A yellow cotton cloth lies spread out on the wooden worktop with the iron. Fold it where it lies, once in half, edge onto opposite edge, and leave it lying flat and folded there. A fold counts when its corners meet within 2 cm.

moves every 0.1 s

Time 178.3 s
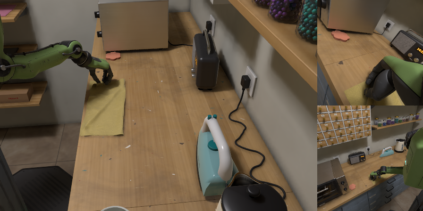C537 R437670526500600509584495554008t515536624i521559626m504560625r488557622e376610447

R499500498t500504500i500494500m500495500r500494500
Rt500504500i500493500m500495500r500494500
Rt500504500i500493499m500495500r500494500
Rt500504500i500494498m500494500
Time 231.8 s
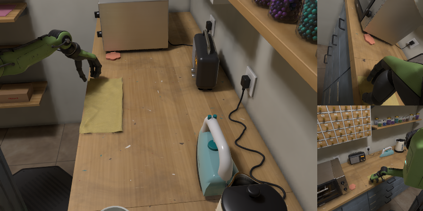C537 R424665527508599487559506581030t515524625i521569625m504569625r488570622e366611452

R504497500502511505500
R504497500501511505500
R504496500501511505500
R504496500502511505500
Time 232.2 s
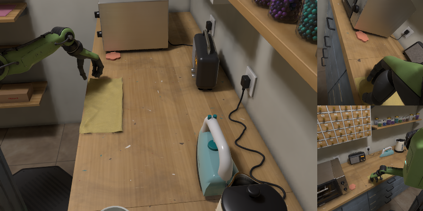C537 R425663527498599489571509570030t515524625i521569625m504569625r488570622e369612453

R504497500502511504500
R504498500502510504500
R503498500502510504500
R502498501501506503500
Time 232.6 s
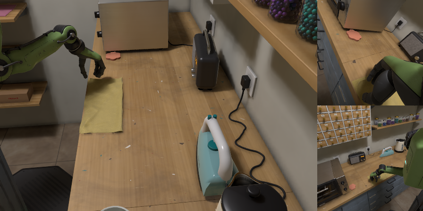C537 R427662527490599494580512559030t515524625i521569625m504569625r488570622e372612453

R501499501500502501500
hold
hold
R499503499500497499500t500503500i500497500m500497500r500497500
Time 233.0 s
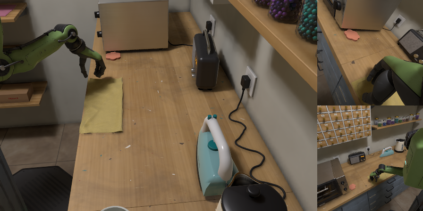C537 R427662527489599494581513557030t515524625i521569625m504569625r488570622e372612454

R499505498499494497500t500505499m500498499r500494500
R498505498498492497500t500503500i500497500m500497500r500497500
R498504500496491497500t500502500m500499500r500497500
R499504501496490497500t500505499i500497499m500498500
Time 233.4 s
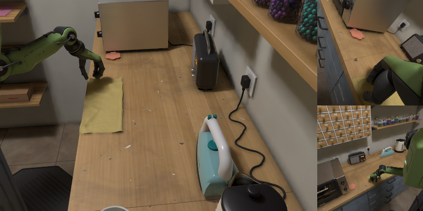C537 R426664526494599490575511565023t515528624i521566625m504566625r488566622e371612454

R499505501496490497500t500504500i500495500m500495500r500496500
R498506500496489497500
R498507500495487496500i500499500m500499500
R498507500496487495500t500507498i500497499m500498499
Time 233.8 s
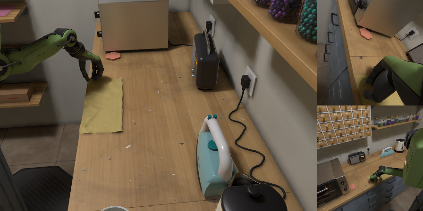C537 R426667526501598483563512576015t515532624i521561625m504562625r488562622e370612455

R498506500497487495500t500501500i500499500m500499500
R497505500497488495500i500500501
R496504500498489495500t499496501i500502500m500501500r500501500
R497503501499491495500i500502500m500501500
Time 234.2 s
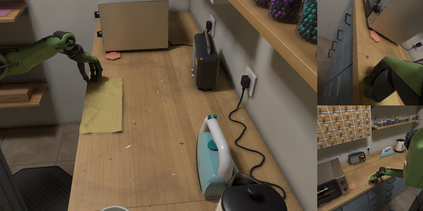C537 R426669526512597480550511586013t515533624i521561625m504561625r488562622e367612455

R497502502500493496500t500498500r500501500
R497501504502495496500
R497501504503496496500
R497501504504497496500
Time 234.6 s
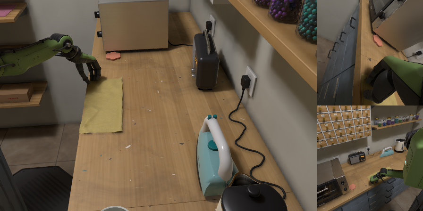C537 R425669527520597483542507590016t515531624i521562625m504562625r488563622e365612454

R497501503504498496500
hold
R500500501501499499500
hold
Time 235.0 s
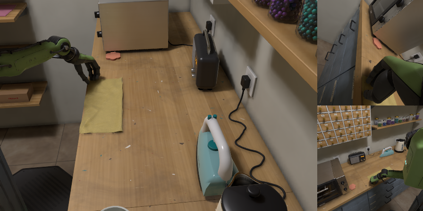C537 R424670528524596488540502592016t515531624i521562625m504562625r488563622e363611453

R500500501500500500500
hold
hold
R500501500502501500500
R499502499504502499500
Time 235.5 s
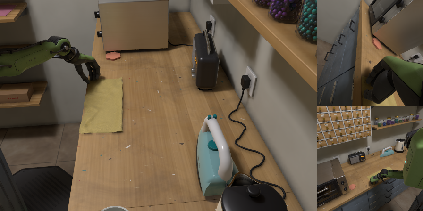C537 R424670529524596489541501591016t515531624i521562625m504562625r488563622e363611453

R499502499504501499500
R499502499502500498500t500498500i500502500m500503500r500502500
R499502500500496497500i500503500
R499502502498493495500m500502500r500502500
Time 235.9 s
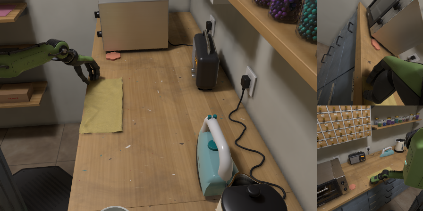C537 R424670529527596492540496592019t515530624i521563625m504564625r488564622e361610451

Ri501503500
R500501501499498499500
Ri501503501
hold
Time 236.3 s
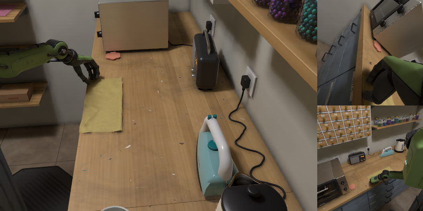C537 R424670529530595492535496593020t515529624i521564625m504565625r488565622e361610452

Rt500503500i500502501r500495500
R500501500498497498500t501508499i499499500m500498500
R500502500497495496500i500498499
R500502500501496496500t500504499r500498500
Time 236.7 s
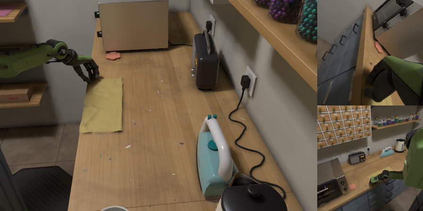C537 R424670529534594492531497595012t516536623i521563624m504563625r488560622e360610452

R499502499504499496500i500499500m500499500r500498500
R499502498t499498501
R499502498501500499500t500497501i500501501
hold
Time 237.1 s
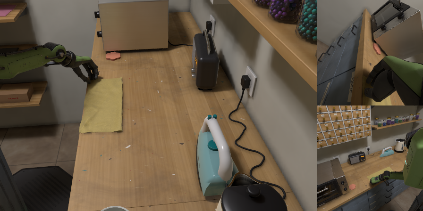C537 R424670529537593496530492595011t515536623i521563625m504562625r488559622e359609450

R500502500m500499500r500499500
R500502500499500501500t500497501
R501501500495501504500
R501500501492501507500
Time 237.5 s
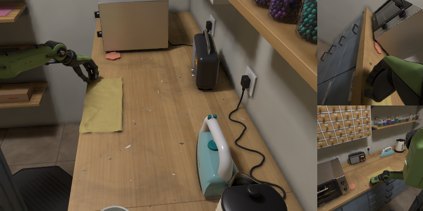C537 R424670529534594492531497595013t515534624i521563625m504562625r488558622e360610451

R501500501494504508500
R501501501498507508500r500499500
R500501500499508507500
R500501499500509507500
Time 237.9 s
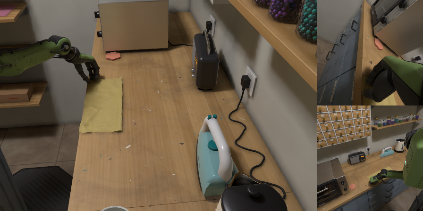C537 R424670529523596486540504592014t515533624i521563625m504562625r488557622e363612454

R500502499502510507500
R500502500503511506500
R499502499502507504500
hold
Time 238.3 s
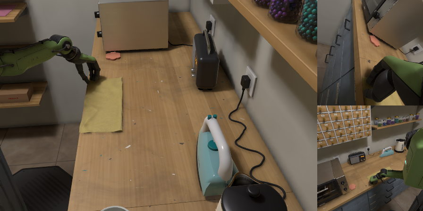C537 R424670529514598488550503587014t515533624i521563625m504562625r488557622e364612455

hold
Rt500496500i500502500m500503500r500505499
R500502500500500500500
R500502499502498497500i501503501r500506500
R499502498505496494500r500505501
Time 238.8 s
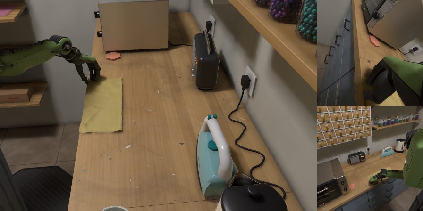C537 R424670529516598490549501587019t515530624i521563624m504564625r488562621e363611454

R499502498506497493500
R499503498506499495500i500503501
R499503499504499497500
Ri499500500
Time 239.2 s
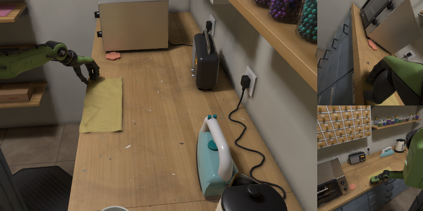C537 R423670529524597498546490588020t514530624i521566626m504565625r488565622e361610450

R501503500500500500500
Rt501499501i500499500
R501503500499500500500
R501501501493497501500t501499501
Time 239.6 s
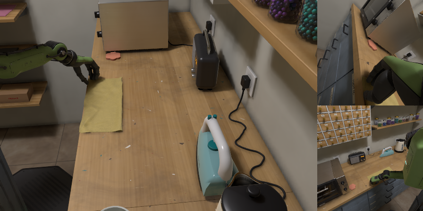C537 R423670529524597498546491588020t515530624i521565626m504565625r488565622e361610450

R501500502487493501500
R502498503488489498500t501498500
R501499501491487494500t500500499
R500500500496488492500
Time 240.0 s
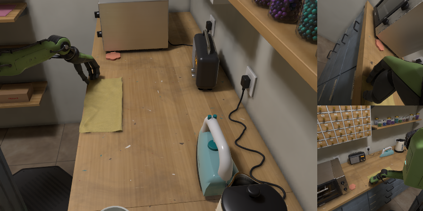C537 R424670529528595486533505594021t516529624i521564626m504565625r488565622e362611454

R499500499499490492500i500500499
R499500499500492493500
R500501500501493493500
R499502500504493490500
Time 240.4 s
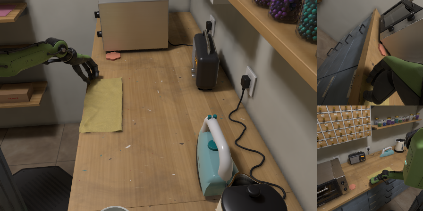C537 R424670529540591489521502598020t515529624i521564625m504565625r488565622e360610453

R499502499506493488500
R498503498507495491500
R499503498506498494500
hold
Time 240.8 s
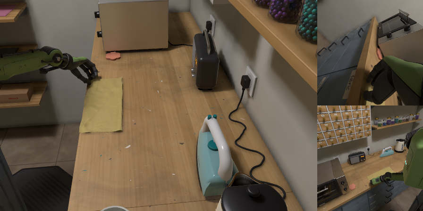C537 R424670529553585501513491599020t515529624i521564625m504565625r488565622e356608449

Rt500500501i500500501
hold
Rt501499501
hold
Ri500501500
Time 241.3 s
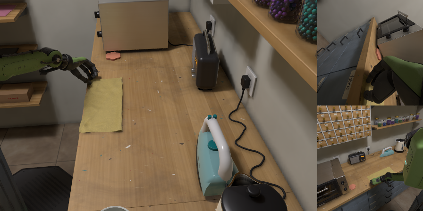C537 R424670529554584501513490599019t514530624i521564626m504565625r488565622e356608448

R500503500503502501500
R500503500505502501500t502496500i500503500m500502500r500502500
R500503498
R500503498500500500500t503494500i500503500m500504500r500503500
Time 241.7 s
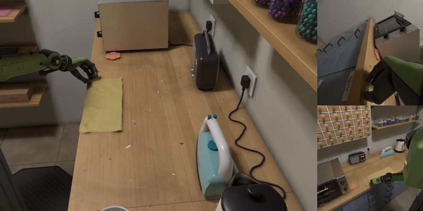C537 R424670529554584504515486598022t513529624i521567626m504566625r488567622e356608447

R500503497498499499500t504493501i500502500r500503500
R499503497498499499500t504492501
R499503497498499500500t504491501i500501500
hold
